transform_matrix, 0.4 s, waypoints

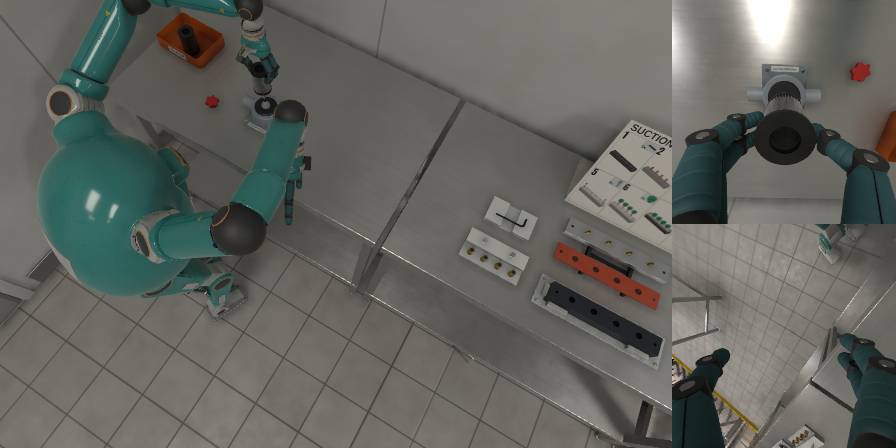R 331 -324 1149, -28 -30 -91, 62 67 -41, 122, tips 0 -70 145, 12 69 146, -12 69 146. L 528 90 1110, -1 0 -100, -32 95 1, 47, tips 0 35 145, 12 -29 146, -12 -30 146. Base. Camera 98 -716 2088, 27 27 -92, 76 -64 4
right matrix: -0.730 0.621 -0.285 0.331 0.684 0.668 -0.295 -0.324 0.007 -0.410 -0.912 1.149; gripper: 0.122; thumb: 0.000 -0.070 0.145; index: 0.012 0.069 0.146; middle: -0.012 0.069 0.146
left matrix: -0.948 -0.317 -0.008 0.528 -0.317 0.948 0.003 0.090 0.006 0.006 -1.000 1.110; gripper: 0.047; thumb: 0.000 0.035 0.145; index: 0.012 -0.029 0.146; middle: -0.012 -0.030 0.146
base: 0.000 0.000 0.000

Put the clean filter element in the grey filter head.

right matrix: -0.730 0.621 -0.285 0.331 0.683 0.668 -0.295 -0.324 0.007 -0.410 -0.912 1.149; index: 0.012 0.068 0.147; middle: -0.012 0.069 0.147
left matrix: -0.948 -0.317 -0.008 0.528 -0.317 0.948 0.002 0.090 0.007 0.005 -1.000 1.044; gripper: 0.033; thumb: 0.000 0.000 0.131; index: 0.012 0.000 0.136; middle: -0.012 0.000 0.136
